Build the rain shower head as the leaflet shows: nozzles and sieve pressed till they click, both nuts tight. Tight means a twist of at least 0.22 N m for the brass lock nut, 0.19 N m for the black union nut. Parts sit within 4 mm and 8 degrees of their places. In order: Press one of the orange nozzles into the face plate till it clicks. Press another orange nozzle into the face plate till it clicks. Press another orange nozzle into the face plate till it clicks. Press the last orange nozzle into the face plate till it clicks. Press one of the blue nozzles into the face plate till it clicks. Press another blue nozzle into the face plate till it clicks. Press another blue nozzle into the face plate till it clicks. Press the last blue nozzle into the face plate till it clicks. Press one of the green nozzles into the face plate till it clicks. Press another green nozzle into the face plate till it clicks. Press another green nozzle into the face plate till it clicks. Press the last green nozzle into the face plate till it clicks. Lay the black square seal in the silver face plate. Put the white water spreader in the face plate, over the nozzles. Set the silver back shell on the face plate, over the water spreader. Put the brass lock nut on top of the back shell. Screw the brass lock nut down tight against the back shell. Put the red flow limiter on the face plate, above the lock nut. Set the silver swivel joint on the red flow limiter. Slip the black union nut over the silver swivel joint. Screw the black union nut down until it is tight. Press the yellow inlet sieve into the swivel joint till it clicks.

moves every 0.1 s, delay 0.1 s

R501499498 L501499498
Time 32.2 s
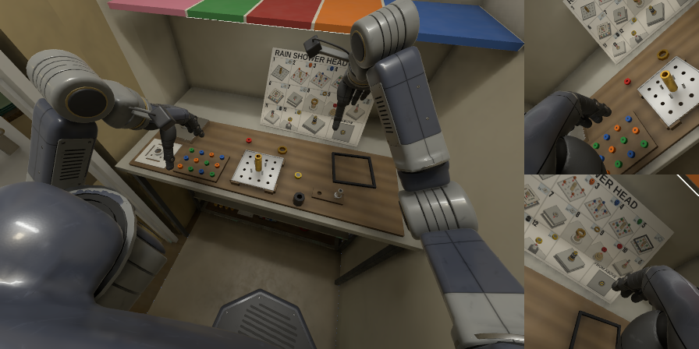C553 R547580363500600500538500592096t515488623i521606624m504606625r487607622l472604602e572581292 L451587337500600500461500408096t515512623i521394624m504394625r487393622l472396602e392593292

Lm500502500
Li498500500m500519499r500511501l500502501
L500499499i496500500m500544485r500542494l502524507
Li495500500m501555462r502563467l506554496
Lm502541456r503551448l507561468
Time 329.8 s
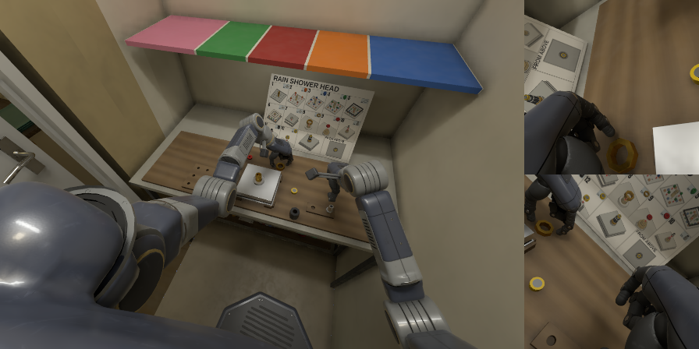C553 R551641344501600500514500599032t516514608i516579609m506544574r490540566l479539560e573628255 L517668392500600500401500486029t515484624i515423625m506457574r490460566l479461560e468613319

L500501499
L499501499
L499501499
hold
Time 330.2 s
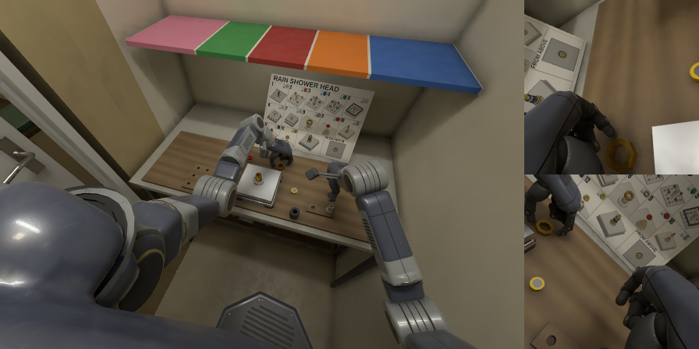C553 R551641344501600500514500599032t516514608i516579609m506544574r490540566l479539560e573628255 L517669393500600500401500486029t515484624i515423625m506457574r490460566l479461560e468613319

L500500498
L500501498
L500501499
L500501499
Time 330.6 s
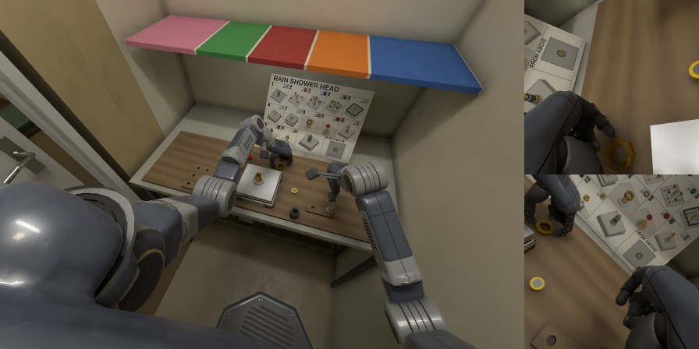C553 R551641344501600500514500599032t516514608i516579609m506544574r490540566l479539560e573628255 L517669392500600500401500486029t515484624i515423625m506457574r490460566l479461560e468613319

L500502499
L500499499
Li499498500
hold
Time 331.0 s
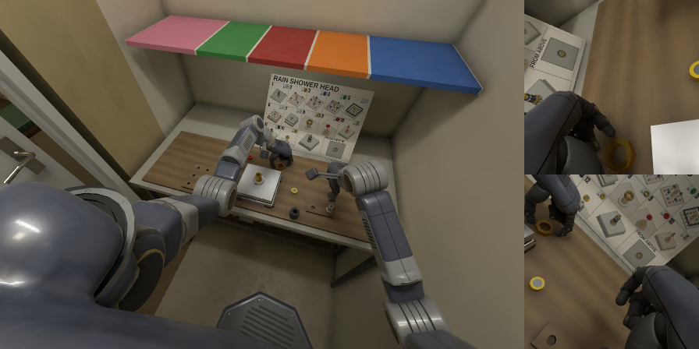C553 R551641344501600500514500599032t516514608i516579609m506544574r490540566l479539560e573628255 L517669393500600500401500486029t515484624i515423625m506457574r490460566l479461560e468613320

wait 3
L500499498t500497500i500503500
Lt500495500i500505500
hold
Lt500496500i500505500
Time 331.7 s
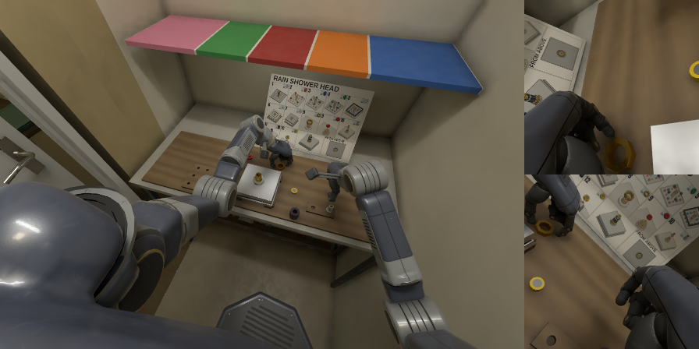C553 R551641344501600500514500599032t516514608i516579609m506544574r490540566l479539560e573628255 L517669392500600500401500486026t515482624i515425625m506457574r490460566l479461560e468613319

Lt500501500i500505500
Li500505500
Li500505500
Li500505500
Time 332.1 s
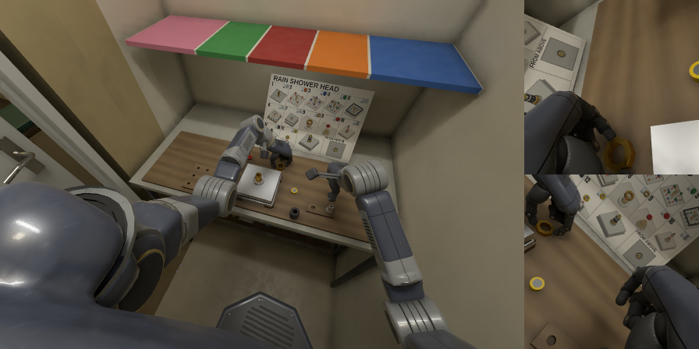C553 R551641344501600500514500599032t516514608i516579609m506544574r490540566l479539560e573628255 L517669392500600500401500486022t515480624i515429625m506457574r490460566l479461560e468613319

Li500503500
Lt501495500i501504499m500500499r500500499l500500499
Lt501491499i501508498m500500497r500500497l501500497
Lt501489498i502510497
Lt500489498i501511497m500500497r500500497l501499497
Lm500500497r500500497l501500497
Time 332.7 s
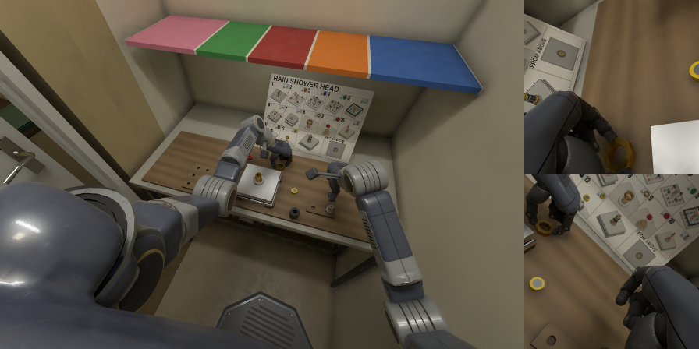C553 R551641344501600500514500599032t516514608i516579609m506544574r490540566l479539560e573628255 L517669392500600500401500486019t515479624i515432625m506457571r490460564l479461557e468613319

Lt501490498i501510498m500500497
Lm500500497r500500497l500500498
hold
Lm500500497r500499497l500500498
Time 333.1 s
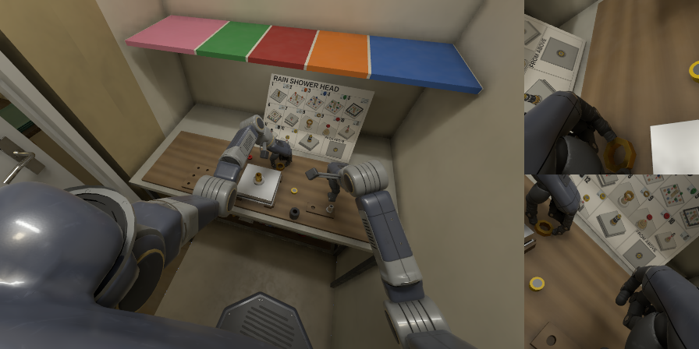C553 R551641344501600500514500599032t516514608i516579609m506544574r490540566l479539560e573628255 L517669392500600500401500486019t515479624i515432625m507456568r490460560l479461554e468613319

hold
Lm500500497r500499498l500499498
hold
hold
L499498498m500499499r500499499l500499499
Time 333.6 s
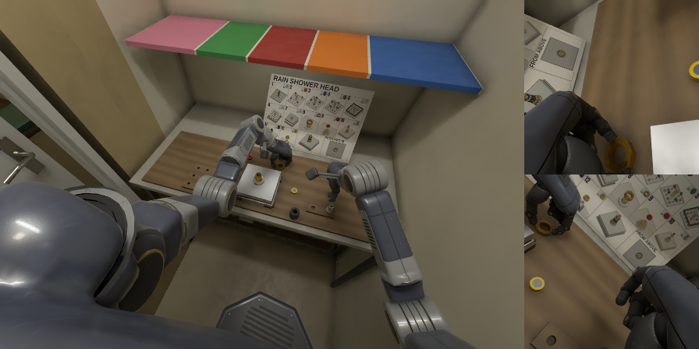C553 R551641344501600500514500599032t516514608i516579609m506544574r490540566l479539560e573628255 L517669392500600500401500486019t515479624i515432625m507456564r490459558l479460552e468613319

L499496498
L500493499
L500491499m500499499r499499499l500499500
L500488499
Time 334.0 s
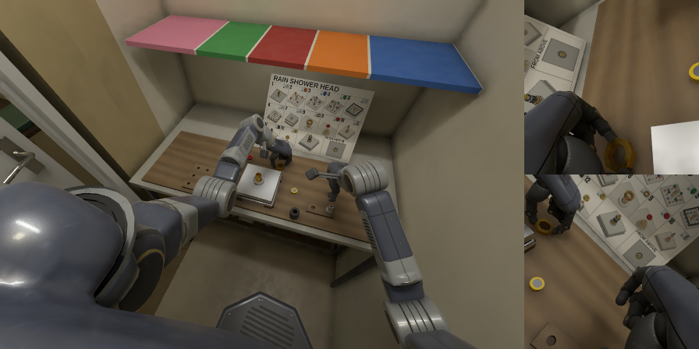C553 R551641344501600500514500599032t516514608i516579609m506544574r490540566l479539560e573628255 L517668392500600500401500486019t515479624i515432625m507455563r490458557l478459551e468613319

L499486499
L500487499
L500490499
L500493499
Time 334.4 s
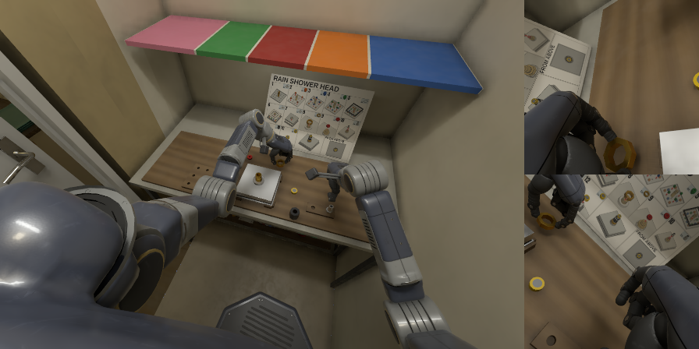C553 R551641344501600500514500599032t516514608i516579609m506544574r490540566l479539560e573628255 L517664392500600500401500486020t515479624i515432625m506455562r489457556l478458551e468613319

hold
hold
hold
L499494498500498500500
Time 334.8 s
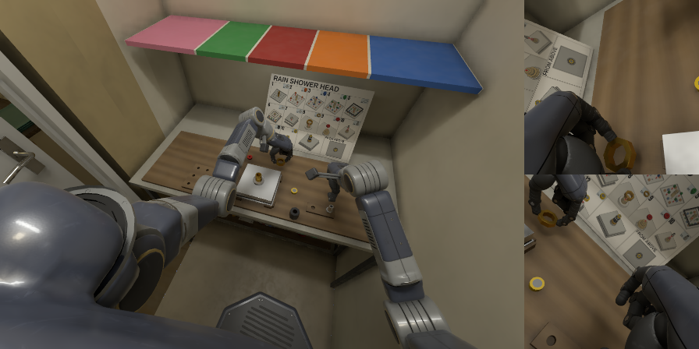C553 R551641344501600500514500599032t516514608i516579609m506544574r490540566l479539560e573628255 L517662393500600500401500486020t515479624i515432625m506455562r489457556l478458551e468613319

L498487496500496500500
L497480495500495500500
L495476494500493500500
L493477492500492500500
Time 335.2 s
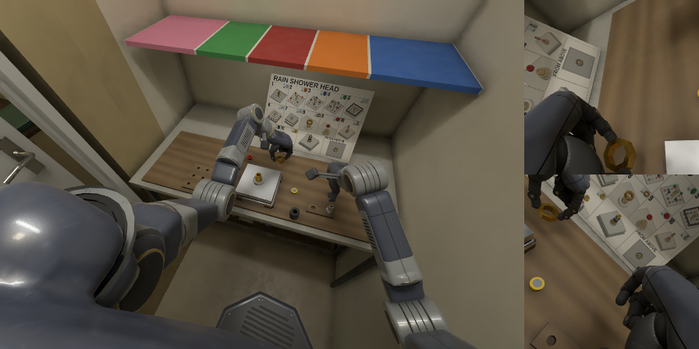C553 R551641344501600500514500599032t516514608i516579609m506544574r490540566l479539560e573628255 L516655391500600500402500480020t515479624i515432625m506455562r489457556l478458551e467615317

L491482489500491500500
L487488485500490500500
L484493482500490500500
L482495480500490500500
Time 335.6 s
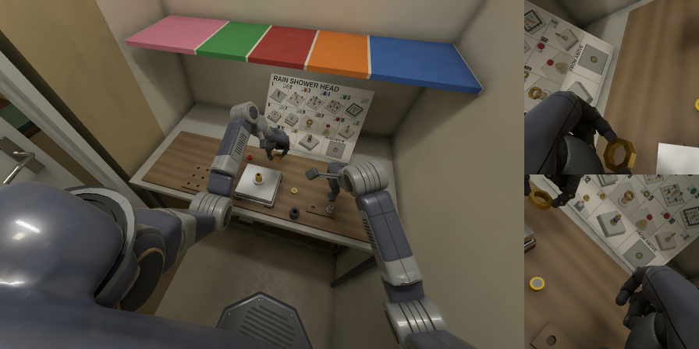C553 R551641344501600500514500599032t516514608i516579609m506544574r490540566l479539560e573628255 L511649386500600500406500466020t515479624i515432625m506455562r489457556l478458551e465621312

L482494481500489500500
L482494481500489500500
L483494481500489500500
L483494481499490500500
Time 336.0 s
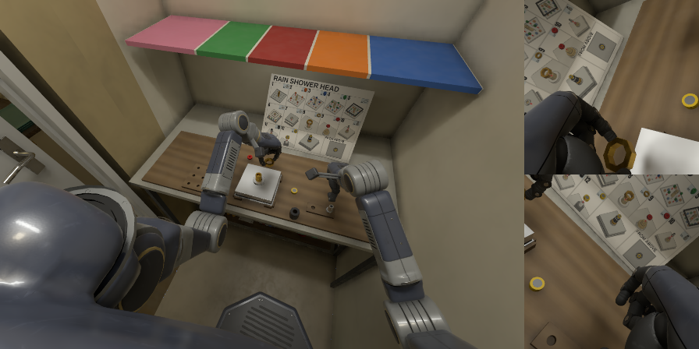C553 R551641344501600500514500599032t516514608i516579609m506544574r490540566l479539560e573628255 L503646378501600501413501451020t515479624i515432625m506455562r489457556l478458551e462628302

L483495481499491501500
L484499481500493501500
L486504482500496500500
L490507487
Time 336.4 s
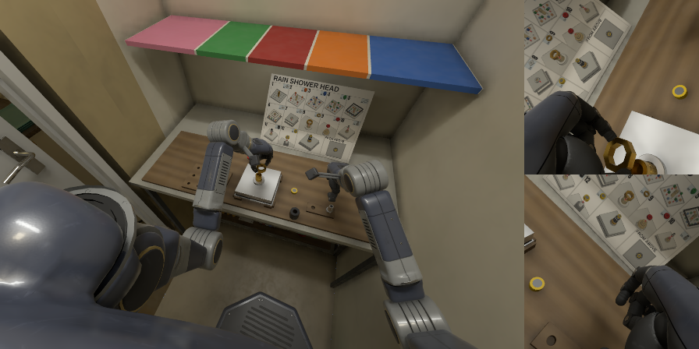C553 R551641344501600500514500599032t516514608i516579609m506544574r490540566l479539560e573628255 L496646370500600501420500440020t515479624i515432625m506455562r489457556l478458551e460632293

L495507493
L498504497
hold
hold
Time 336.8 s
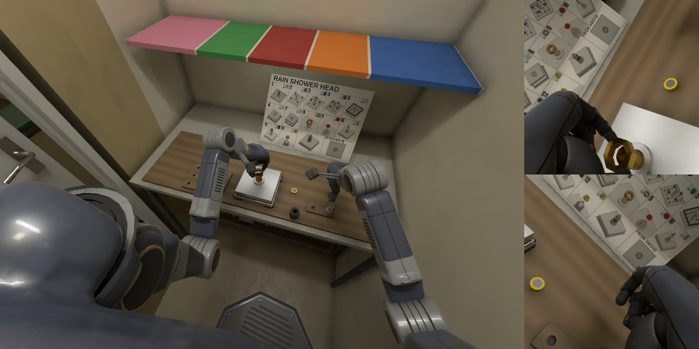C553 R551641345501600500514500599032t516514608i516579609m506544574r490540566l479539560e573628255 L494648367500600500420501440020t515479624i515432625m506455562r489457556l478458551e458634288

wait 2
L500500498
L501501498
hold
L501501499
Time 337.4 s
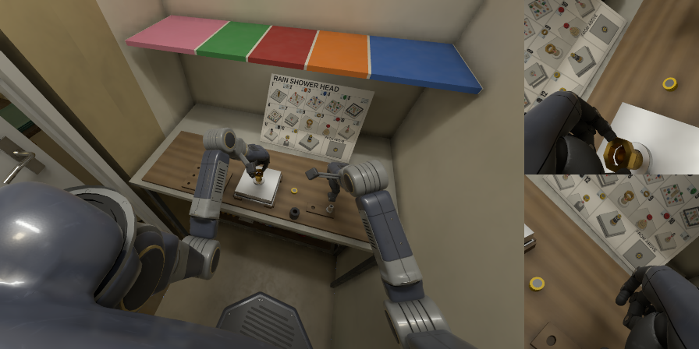C553 R551641344501600500514500599032t516514608i516579609m506544574r490540566l479539560e573628255 L494649367500600500420500440020t515479624i515432625m506455562r489457556l478458551e458634288

L500501499500499500500
L500501499
hold
L500500499
